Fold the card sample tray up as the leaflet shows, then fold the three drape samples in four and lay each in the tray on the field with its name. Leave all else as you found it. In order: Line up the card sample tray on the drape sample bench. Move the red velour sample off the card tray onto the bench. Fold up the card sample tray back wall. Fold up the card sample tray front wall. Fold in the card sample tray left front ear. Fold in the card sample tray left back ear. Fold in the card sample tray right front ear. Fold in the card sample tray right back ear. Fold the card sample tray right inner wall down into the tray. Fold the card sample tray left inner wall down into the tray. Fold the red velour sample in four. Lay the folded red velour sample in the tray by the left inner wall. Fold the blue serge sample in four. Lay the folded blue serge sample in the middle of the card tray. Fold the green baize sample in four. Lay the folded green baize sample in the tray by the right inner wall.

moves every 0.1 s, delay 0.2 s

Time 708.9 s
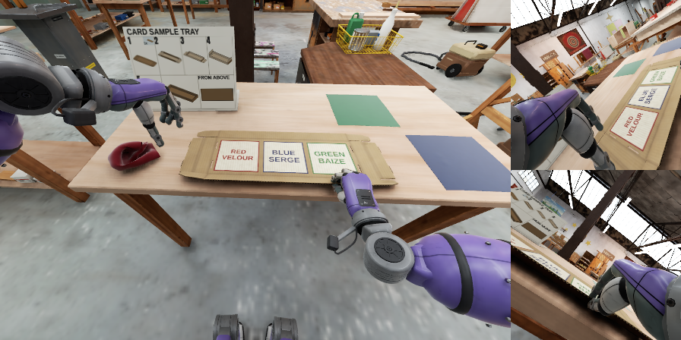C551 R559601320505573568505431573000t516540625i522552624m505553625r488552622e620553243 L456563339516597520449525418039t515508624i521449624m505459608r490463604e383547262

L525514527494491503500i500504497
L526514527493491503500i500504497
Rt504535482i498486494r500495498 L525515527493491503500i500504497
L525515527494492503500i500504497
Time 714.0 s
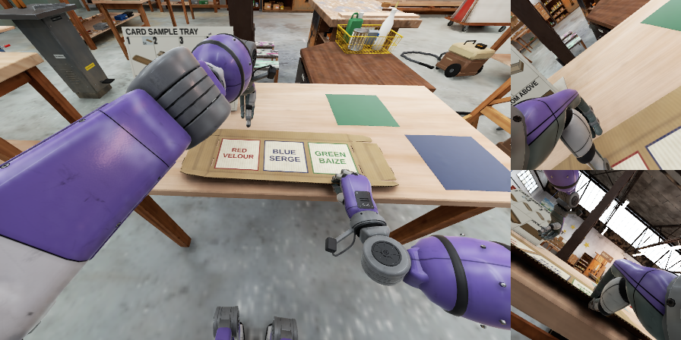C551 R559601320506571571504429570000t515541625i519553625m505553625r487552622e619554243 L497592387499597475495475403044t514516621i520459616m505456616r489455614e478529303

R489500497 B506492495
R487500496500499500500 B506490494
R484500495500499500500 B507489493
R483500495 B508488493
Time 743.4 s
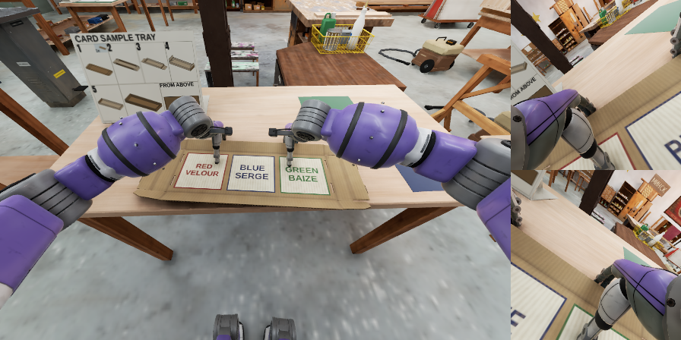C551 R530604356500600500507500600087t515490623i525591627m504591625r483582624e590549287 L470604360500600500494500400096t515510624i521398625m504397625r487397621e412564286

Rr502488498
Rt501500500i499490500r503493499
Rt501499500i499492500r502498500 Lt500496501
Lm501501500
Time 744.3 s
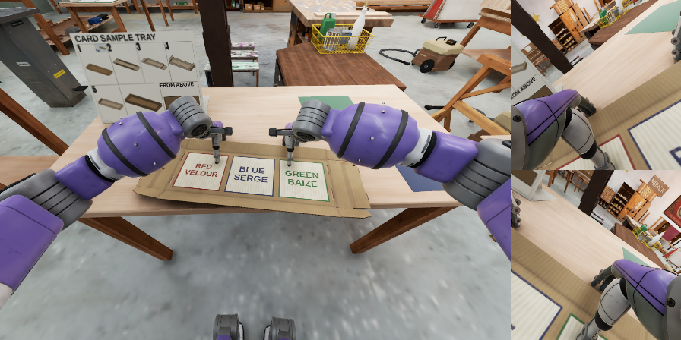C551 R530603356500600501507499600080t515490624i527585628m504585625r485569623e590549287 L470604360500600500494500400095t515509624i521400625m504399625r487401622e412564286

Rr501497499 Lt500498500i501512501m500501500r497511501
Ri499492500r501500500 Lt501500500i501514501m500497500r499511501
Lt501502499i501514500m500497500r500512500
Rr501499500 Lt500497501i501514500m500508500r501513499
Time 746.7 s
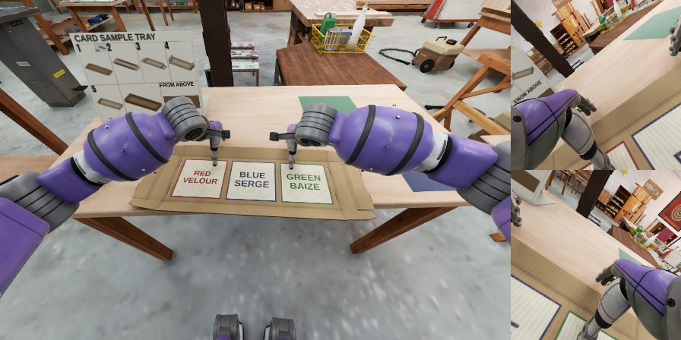C551 R530600349501600505508495600096t515491624i521602625m504602625r488602622e594548284 L470600353500600505492505400096t515513623i521397625m504397626r487398622e407563283

Lt500498501
Lt500497501
Lt500497501
R500503499 L500503499
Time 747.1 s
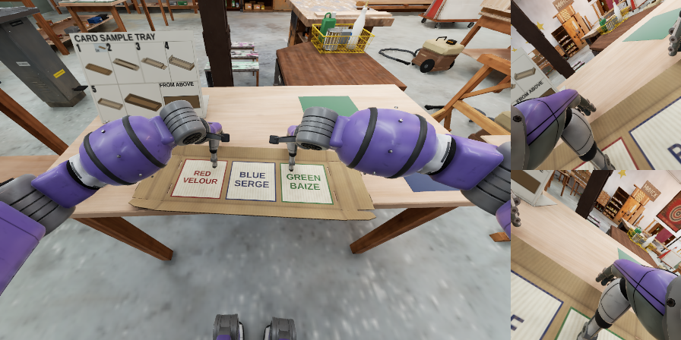C551 R530600348501600505509495599096t515491624i521602625m504602625r488602622e594548284 L470600353500600505491505400096t515511623i521398625m504397626r487397622e406563282

R500506499499499500500 L500506499
R500508499 L500508498500499500500
R499507499 L500508497
R499507499 L501508497
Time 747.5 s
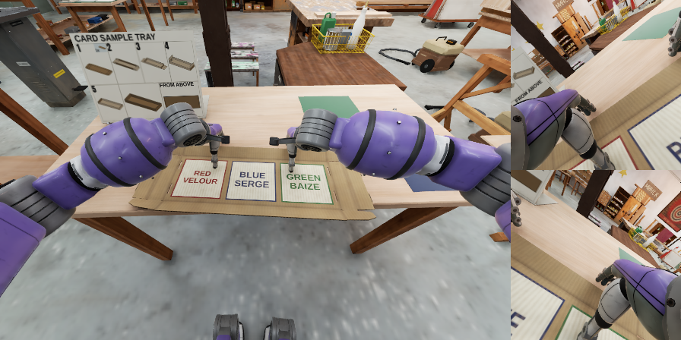C551 R530601348501600504508495600096t515491624i521602625m504602625r488602622e594548284 L470601352500600505492505400096t515509624i521398625m504397626r487397622e406563282

R499507499500499500500 L500507498
L500506499499499500500
hold
L500505499500500500500
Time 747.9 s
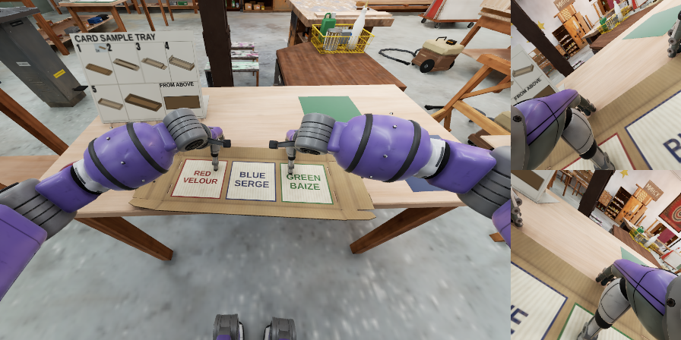C551 R529603348500600504507496600096t514491624i521602625m504602625r488602622e594550284 L471603352500600505493505400096t515509624i521398625m504397626r487397622e407565281

hold
R500504499t501501500
R500506500499500500500 L500507499499500500500
R500507500498500500500 L499508499498500500500
L499508499
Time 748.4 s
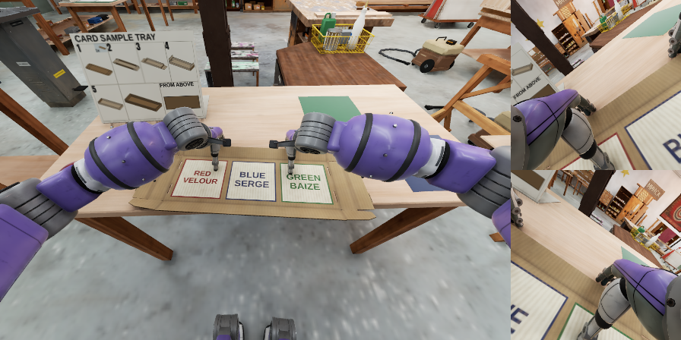C551 R529603348500600504507496600096t514491624i521602625m504602625r488602622e594550284 L471603352501600504493504400096t514508624i521398625m504397626r487397622e407565282

R500506499t502502501 Lt501501500
L500507499
hold
hold
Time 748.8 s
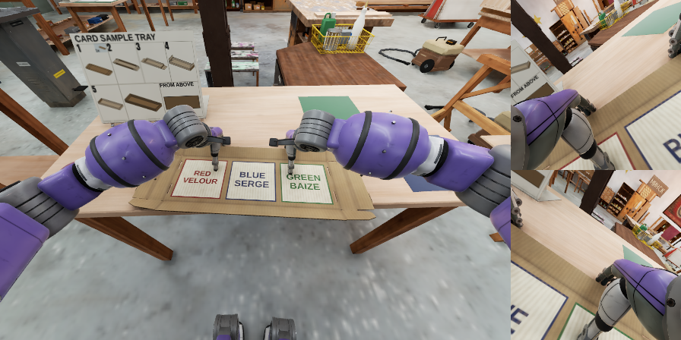C551 R529604348500600501507499600096t514490624i521602625m504602625r488602622e593549284 L470604352501600501493501400096t515508624i521398625m504397626r487397622e407564282

R501506499503500499500t502502500 L500506498503500501500t501500500
R501506498504500499500 L500506498504500500500
hold
Rt502504501 L500508499502500500500t502500500
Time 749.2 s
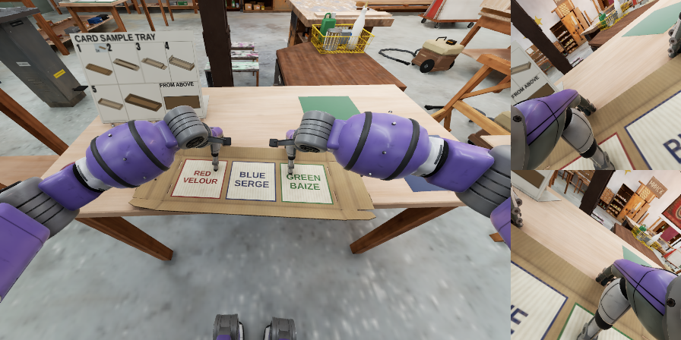C551 R530603348500600503507497600096t515490623i521602625m504602625r488602622e594550284 L471603352501600503493503400096t514509624i521398625m504397626r487397622e407565282

L500508499
Rt502504501
Rm500492501r499496500 Lt502499500
Ri501491502m500490501r499490502
Rt502504501i502490502m499491501r497490502 Lt502498500
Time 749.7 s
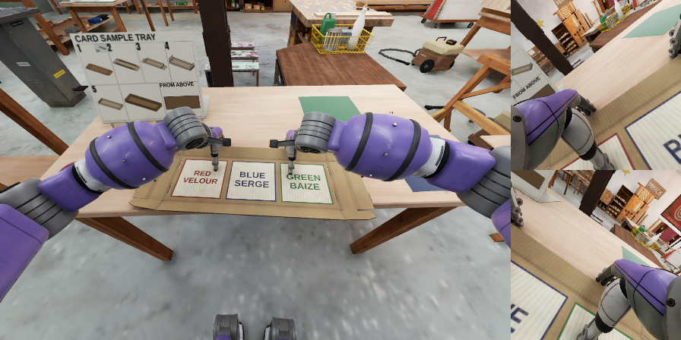C551 R530603348500600503507497600096t515491623i521602625m504602625r488602622e594550284 L471603352501600504493504400096t514510624i521398625m504397626r487397622e407565282

Ri503490502m498496502r496490501
Ri502490501m498496502r497490500 Lt503497500
Ri501490501m499496502r498490500 Lt503495501
Ri501490501m499495502r499490500
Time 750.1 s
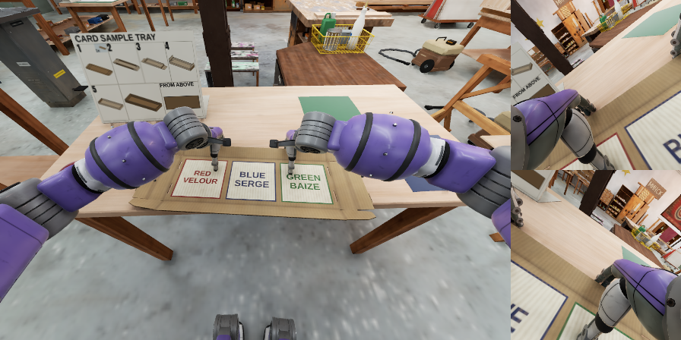C551 R530603348500600503507497600086t515490623i524591627m503592627r484590623e594550284 L471603352501600503493503400096t514510623i521398625m504397626r487397622e407565282

Ri501490500m499495502r499490500 Lt503494502
Ri500490500r500490500 Lt503495502
Ri499490500r501490499
Ri499492500m500497500r502491499 Lt503494501
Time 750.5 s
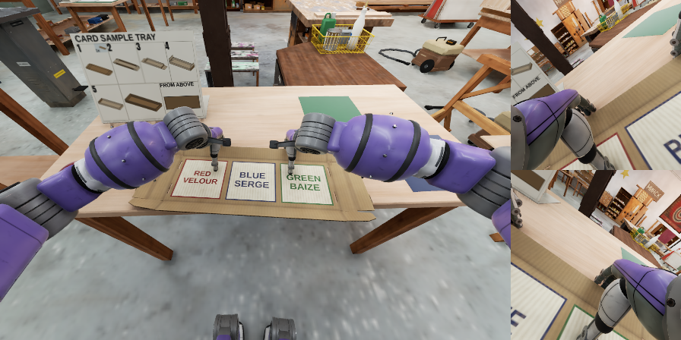C551 R530603348500600505506495600084t515488623i525585628m502589629r482585624e594550284 L471603352501600503493503400096t515510623i521398625m504397626r487397622e407565282

hold
hold
Li500496498m500506500r500505500
Li501501500m500510500r500510502
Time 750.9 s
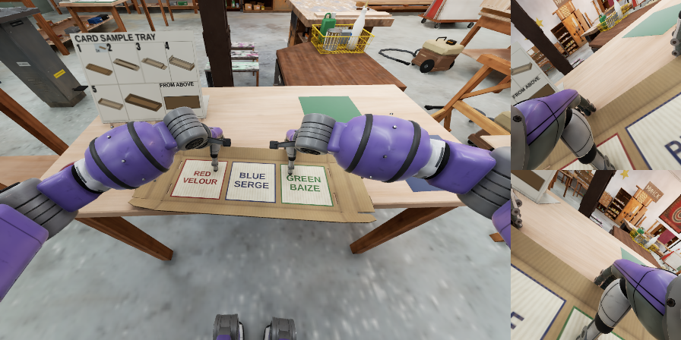C551 R530603348500600505506495600083t516488623i524582628m502589629r483581624e594550284 L471603352501600503493503400096t515510623i521398625m504397626r487397622e407565282

Li502510502m499510500r498510502
Li503510502m498504502r496510501
Li502510502m498504502r497510501
Li502510501m499504502r499509500
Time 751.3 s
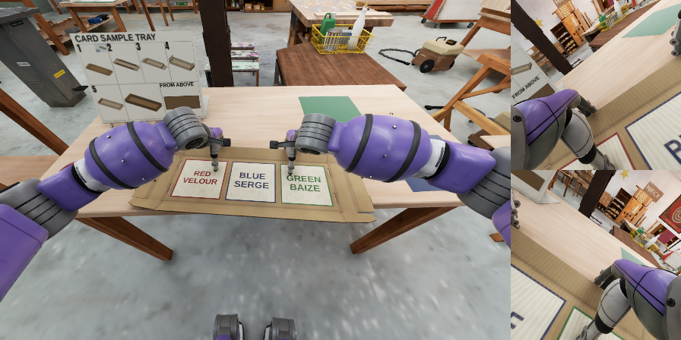C551 R530603348500600505506495600083t516488623i524582628m502589629r483581624e594550284 L471603351501600503493503400088t515510623i522406628m503407626r486407623e407565282

Li502510501m500506501r500508500
Li502511501m500505502r500509500
Li501510501r500509500
Li499510501m500505502r500508500
